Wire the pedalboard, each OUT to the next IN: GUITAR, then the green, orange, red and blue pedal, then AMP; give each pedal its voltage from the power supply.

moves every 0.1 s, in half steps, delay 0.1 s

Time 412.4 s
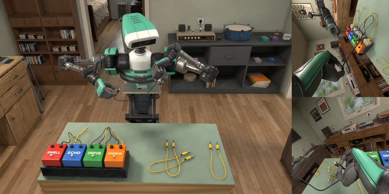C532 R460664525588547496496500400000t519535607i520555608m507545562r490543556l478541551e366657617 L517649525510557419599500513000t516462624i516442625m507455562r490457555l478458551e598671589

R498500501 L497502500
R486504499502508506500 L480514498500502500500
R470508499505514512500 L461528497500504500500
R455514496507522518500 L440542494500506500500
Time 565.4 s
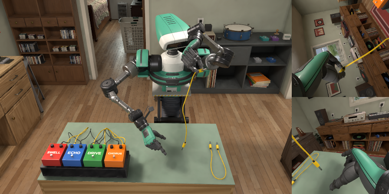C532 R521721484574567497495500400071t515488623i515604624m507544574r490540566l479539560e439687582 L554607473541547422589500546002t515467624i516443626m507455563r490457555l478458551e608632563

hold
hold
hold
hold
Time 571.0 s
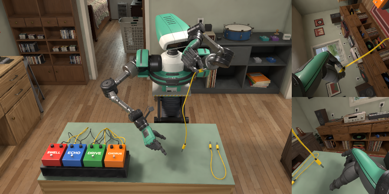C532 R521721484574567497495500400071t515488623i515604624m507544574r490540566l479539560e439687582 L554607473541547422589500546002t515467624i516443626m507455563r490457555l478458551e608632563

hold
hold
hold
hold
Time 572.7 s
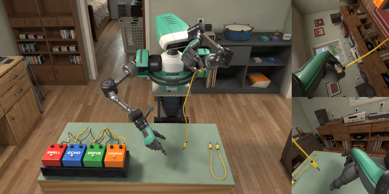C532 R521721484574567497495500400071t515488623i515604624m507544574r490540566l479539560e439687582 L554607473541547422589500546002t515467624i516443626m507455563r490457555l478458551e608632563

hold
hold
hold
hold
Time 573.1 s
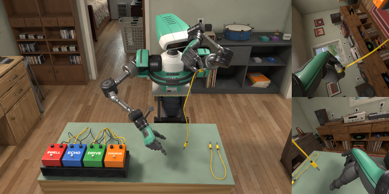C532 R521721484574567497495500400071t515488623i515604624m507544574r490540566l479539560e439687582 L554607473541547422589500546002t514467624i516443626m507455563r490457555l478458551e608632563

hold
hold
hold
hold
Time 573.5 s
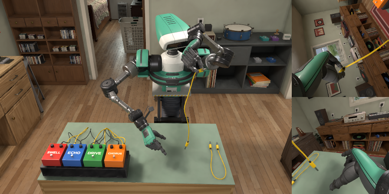C532 R521721484574567497495500400071t515488623i515604624m507544574r490540566l479539560e439687582 L554607473541547422589500546002t514467624i516443626m507455563r490457555l478458551e608632563

hold
hold
hold
hold
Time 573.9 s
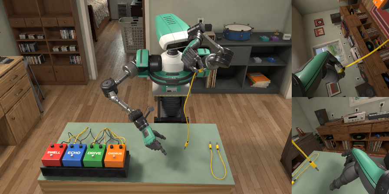C532 R521721484574567497495500400071t515488623i515604624m507544574r490540566l479539560e439687582 L554607473541547422589500546002t514467624i516443626m507455563r490457555l478458551e608632563

Lt503485495i503515494
hold
hold
hold
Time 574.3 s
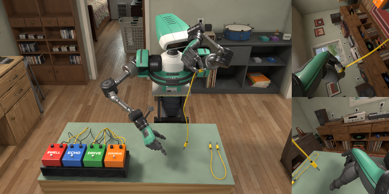C532 R521721484574567497495500400071t515488623i515604624m507544574r490540566l479539560e439687582 L554607473541547422589500546002t515467624i517443626m507455563r490457555l478458551e608632563

hold
hold
hold
hold
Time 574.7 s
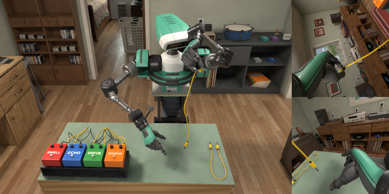C532 R521721484574567497495500400071t515488623i515604624m507544574r490540566l479539560e439687582 L554607473541547422589500546002t515466624i517443626m507455563r490457555l478458551e608632563

hold
hold
hold
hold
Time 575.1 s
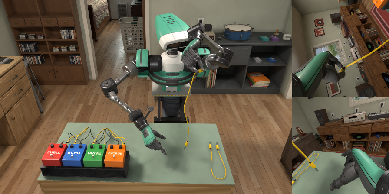C532 R521721484574567497495500400071t515488623i515604624m507544574r490540566l479539560e439687582 L554607473541547422589500546002t515466624i517443626m507455563r490457555l478458551e608632563

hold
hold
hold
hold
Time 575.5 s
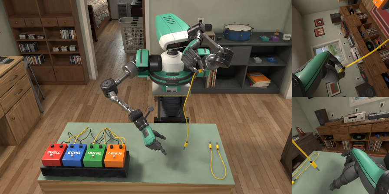C532 R521721484574567497495500400071t515488623i515604624m507544574r490540566l479539560e439687582 L554607473541547422589500546002t515466624i517443626m507455563r490457555l478458551e608632563

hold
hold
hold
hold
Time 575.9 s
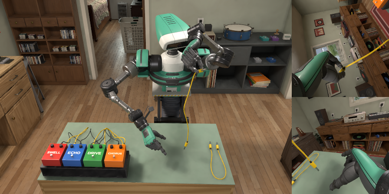C532 R521721484574567497495500400071t515488623i515604624m507544574r490540566l479539560e439687582 L554607473541547422589500546002t515466624i517443626m507455563r490457555l478458551e608632563

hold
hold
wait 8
Lt503485495i501514495
hold
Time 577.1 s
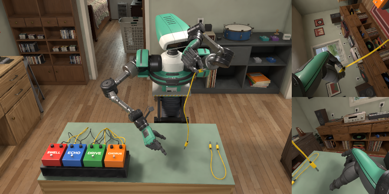C532 R521721484574567497495500400071t515488623i515604624m507544574r490540566l479539560e439687582 L554607473541547422589500546002t515466624i516443626m507455563r490457555l478458551e608632563

hold
hold
hold
hold
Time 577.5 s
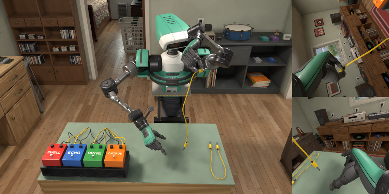C532 R521721484574567497495500400071t515488623i515604624m507544574r490540566l479539560e439687582 L554607473541547422589500546002t516466624i516443626m507455563r490457555l478458551e608632563

hold
hold
hold
hold
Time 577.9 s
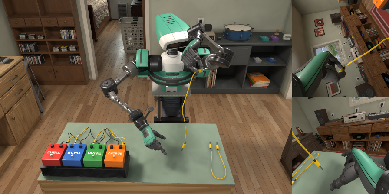C532 R521721484574567497495500400071t515488623i515604624m507544574r490540566l479539560e439687582 L554607473541547422589500546002t516466624i516443626m507455563r490457555l478458551e608632563

hold
hold
hold
hold
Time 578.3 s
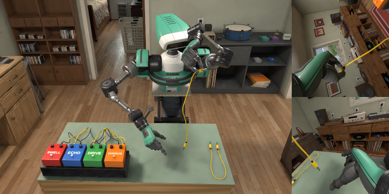C532 R521721484574567497495500400071t515488623i515604624m507544574r490540566l479539560e439687582 L554607473541547422589500546002t516466624i516443626m507455563r490457555l478458551e608632563

Lt501485495i503515494
hold
hold
hold
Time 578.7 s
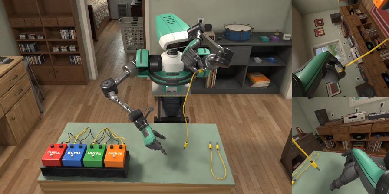C532 R521721484574567497495500400071t515488623i515604624m507544574r490540566l479539560e439687582 L554607473541547422589500546002t516466624i517443626m507455563r490457555l478458551e608632563

hold
hold
hold
hold
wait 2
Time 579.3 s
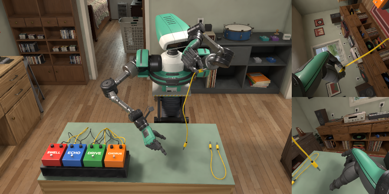C532 R521721484574567497495500400071t515488623i515604624m507544574r490540566l479539560e439687582 L554607473541547422589500546002t516466624i517443626m507455563r490457555l478458551e608632563

hold
hold
Lt500486495
hold
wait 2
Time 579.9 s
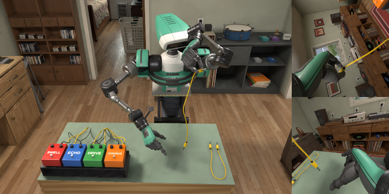C532 R521721484574567497495500400071t515488623i515604624m507544574r490540566l479539560e439687582 L554607473541547422589500546002t516466624i517443626m507455563r490457555l478458551e608632563

hold
hold
hold
hold
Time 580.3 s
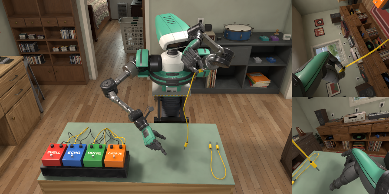C532 R521721484574567497495500400071t515488623i515604624m507544574r490540566l479539560e439687582 L554607473541547422589500546002t515466624i517443626m507455563r490457555l478458551e608632563

hold
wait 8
Lt502485496
hold
hold
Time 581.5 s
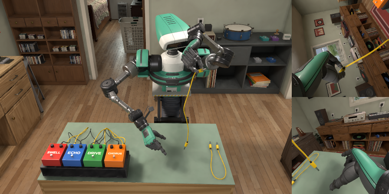C532 R521721484574567497495500400071t515488623i515604624m507544574r490540566l479539560e439687582 L554607473541547422589500546002t515466624i517443626m507455563r490457555l478458551e608632563

hold
hold
hold
hold
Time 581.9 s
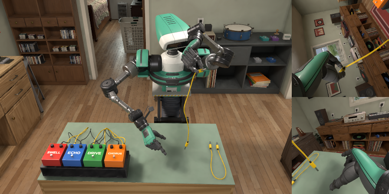C532 R521721484574567497495500400071t515488623i515604624m507544574r490540566l479539560e439687582 L554607473541547422589500546002t516466625i517443626m507455563r490457555l478458551e608632563

hold
hold
hold
hold
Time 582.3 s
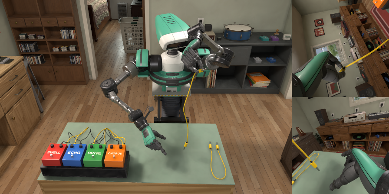C532 R521721484574567497495500400071t515488623i515604624m507544574r490540566l479539560e439687582 L554607473541547422589500546002t516466625i517443626m507455563r490457555l478458551e608632563

hold
hold
hold
hold
hold
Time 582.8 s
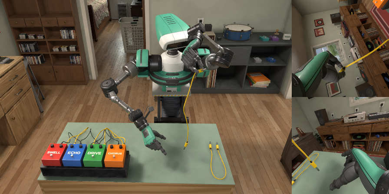C532 R521721484574567497495500400071t515488623i515604624m507544574r490540566l479539560e439687582 L554607473541547422589500546002t516466625i517443626m507455563r490457555l478458551e608632563

hold
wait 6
Lt503485495
hold
hold
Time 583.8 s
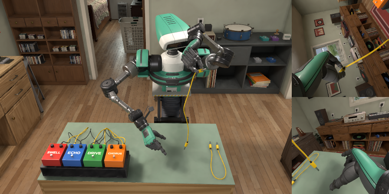C532 R521721484574567497495500400071t515488623i515604624m507544574r490540566l479539560e439687582 L554607473541547422589500546002t516466625i517443626m507455563r490457555l478458551e608632563

hold
hold
hold
hold
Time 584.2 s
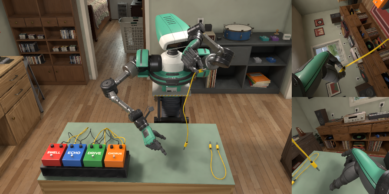C532 R521721484574567497495500400071t515488623i515604624m507544574r490540566l479539560e439687582 L554607473541547422589500546002t516466625i517443626m507455563r490457555l478458551e608632563

hold
hold
hold
hold
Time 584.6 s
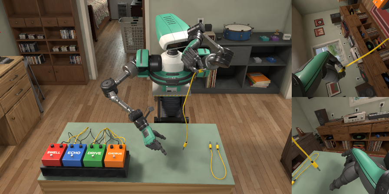C532 R521721484574567497495500400071t515488623i515604624m507544574r490540566l479539560e439687582 L554607473541547422589500546002t516466625i517443626m507455563r490457555l478458551e608632563

hold
hold
hold
hold
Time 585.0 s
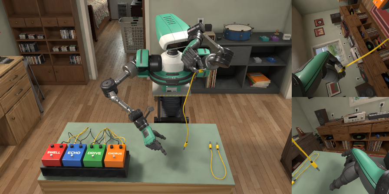C532 R521721484574567497495500400071t515488623i515604624m507544574r490540566l479539560e439687582 L554607473541547422589500546002t516466625i517443626m507455563r490457555l478458551e608632563

hold
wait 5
Lt501485495i501514495
hold
hold
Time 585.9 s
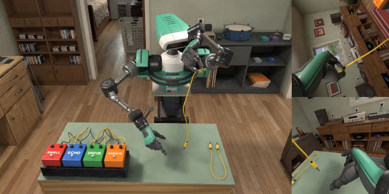C532 R521721484574567497495500400071t515488623i515604624m507544574r490540566l479539560e439687582 L554607473541547422589500546002t516466624i516443626m507455563r490457555l478458551e608632563

hold
hold
hold
hold
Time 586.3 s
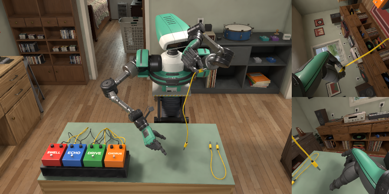C532 R521721484574567497495500400071t515488623i515604624m507544574r490540566l479539560e439687582 L554607473541547422589500546002t516466624i516443626m507455563r490457555l478458551e608632563

hold
hold
hold
hold
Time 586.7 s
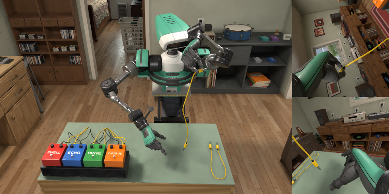C532 R521721484574567497495500400071t515488623i515604624m507544574r490540566l479539560e439687582 L554607473541547422589500546002t516466624i516443626m507455563r490457555l478458551e608632563

hold
hold
hold
hold
Lt500485495
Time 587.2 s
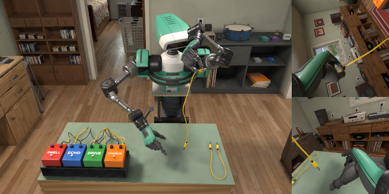C532 R521721484574567497495500400071t515488623i515604624m507544574r490540566l479539560e439687582 L554607473541547422589500546002t516466624i516443626m507455563r490457555l478458551e608632563

hold
hold
hold
hold
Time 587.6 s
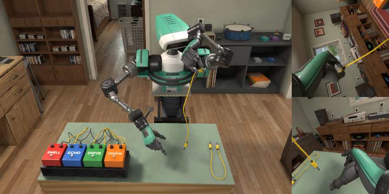C532 R521721484574567497495500400071t515488623i515604624m507544574r490540566l479539560e439687582 L554607473541547422589500546002t515466624i516442626m507455563r490457555l478458551e608632563

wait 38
R503498500t500502501i500499500
R514498501503500503500
R525498502504500507500t500505501i500498500
R538498504508498512500t500506501i500498500
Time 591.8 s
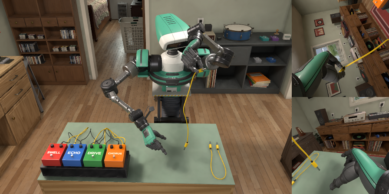C532 R522721485573568497495501400067t515490624i516599626m507544574r490540566l479539560e440687580 L554607473541547422589500546002t515466624i516442626m507455563r490457555l478458551e608632563

R546494505510500515500t500503501i500501500
R556492505511500517500t500506502i500498500m500500498r500500499l500500499e537476463
R562494505511500517500t500502500i500502499m499500500r500500501l501500500
R557494502509500513500t500507499i500495499
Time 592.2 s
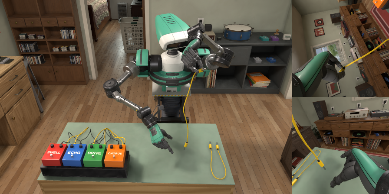C532 R531721486567574502495507400060t515495625i516596627m507544574r490540566l479539559e445684575 L554607473541547422589500546002t515466624i516442626m507455563r490457555l478458551e608632563

R547496502t500507499i500492499m500500501r500500501l500500501
R536496499501500504500t499508499i499491499
R530498501t499510500i499490500
R524498501500500500500t500511500i500488500
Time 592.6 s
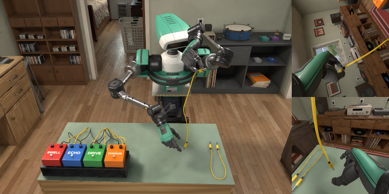C532 R541720486562578505495511401046t515504625i515588625m506544574r490540566l479539560e453682569 L554607473541547422589500546002t515466624i516442626m507455563r490457555l478458551e608632563

R521498500t500510500i500488500
R523498499t500509500i500495500
R521498497t500499500i500498500
R514498498t501503499i501493499m500500499r500500498l501500499
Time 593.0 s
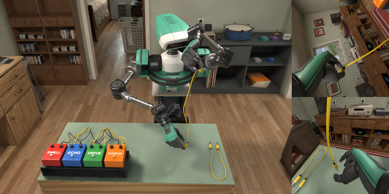C532 R546720486562578506495511401028t515517625i515575625m506544574r490540566l478539560e456682568 L554607473541547422589500546002t515466624i516442626m507455563r490457555l478458551e608632563

Rt500502500i500498500m500499500r500500499
Rt500504500i500497500m500499500
Rt500509499i500493499m500500498r500500498l500501498
Rt500501500i500502500m500501500r500500501l500500501
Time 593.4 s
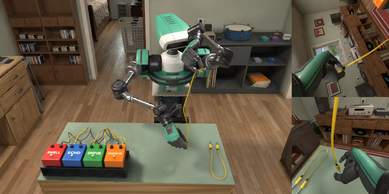C532 R548720486562579505495511401023t515519624i515572625m506543574r490540565l479539559e458682567 L554607473541547422589500546002t515466624i516442626m507455563r490457555l478458551e608632563

Rr500500501l500500501
hold
hold
hold
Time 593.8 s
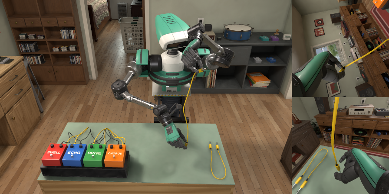C532 R548720486562578505495511401023t515521624i515573625m506544574r490540566l479539560e458682567 L554607473541547422589500546002t515466624i516442626m507455563r490457555l478458551e608632563

hold
Rt500502500i500499500
Rt500507499i500494499m500500499r500500499l500500499
Rt500502500i500499500m500499500r499500500l501500500
R501500502t500506499i500494499m500500499r500500499l500500499
Rt500500501i500500501m500500501r500500501l500500501
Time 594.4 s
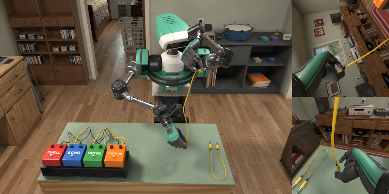C532 R548720486562578505495511401018t515524624i515571625m506543574r490540566l479539559e458682567 L554607473541547422589500546002t515466624i516442626m507455563r490457555l478458551e608632563

Rt500501500i500499500
R503500500t500506499i500494499m500500499r500500499l500500499
Rt500502500i500498500m499500500r500501500l501500500
Rt500505499i500495499m500500499r500500499l500500499
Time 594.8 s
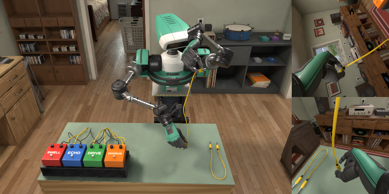C532 R548720486562578505495511401010t515529624i516566625m506544573r490540565l479539559e458683567 L554607473541547422589500546002t515466624i516442626m507455563r490457555l478458551e608632563

Rt500498500i500502500m500500501r500500501l500500501
Rt500503499i500496499m501500500r500500499l500500499
Rt500497501i499501501m500500501r500500501l500500501
Rt500502500i500499500r499500500l501500500
Rt501507499i501494499m500500498r500500498l501501498
Rt500498500i500501500m500500501r500500501l501500500
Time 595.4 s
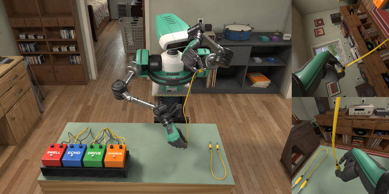C532 R548720486562578505495511401007t515532623i516563625m507543573r490540565l479539559e458683567 L554607473541547422589500546002t515466624i516442626m507455563r490457555l478458551e608632563

Rt500502501i500498501m500500501r500500501l500500501
hold
Ri500497500
Rt500505500i500495500 Lt500485495i503515495
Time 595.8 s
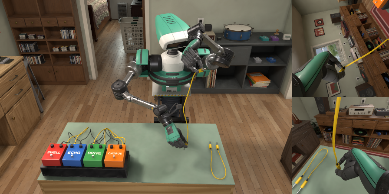C532 R548720486562578505495511401005t515533624i516562626m507543574r490540566l479539560e458683567 L554607473541547422589500546002t515466624i516442626m507455563r490457555l478458551e608632563

Ri500495500
Ri500497500
Rt500505498i501495498m500500499r500500499l500500499
Rt501511496i502490496m500500497r500500497l500500497
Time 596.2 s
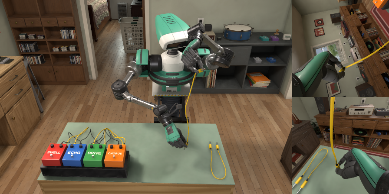C532 R548720486562578505495511401002t515535625i516560626m507543574r490540566l479539559e458683567 L554607473541547422589500546002t513466624i517442626m507455563r490457555l478458551e608632563

Rt501515495i502486495l501500497
Rt501514495i502487495m500500497r500500497
Ri502487495m500500497r500500497l501501498
Rm500500497l501501498 Lt503485495
Rm500500497r500500497l500500498
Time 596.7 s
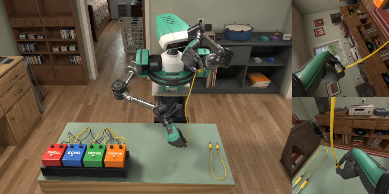C532 R548720486562578505495511401000t515536624i516559625m507544570r490540562l479540556e458683567 L554607473541547422589500546002t513465624i517442626m507455563r490457555l478458551e608632563

Rm500500497l500500498
Rm500500497r500501497l500500498
hold
Rm500500497r500501498l500501498
Rt501512496i502488496 Lt504485495
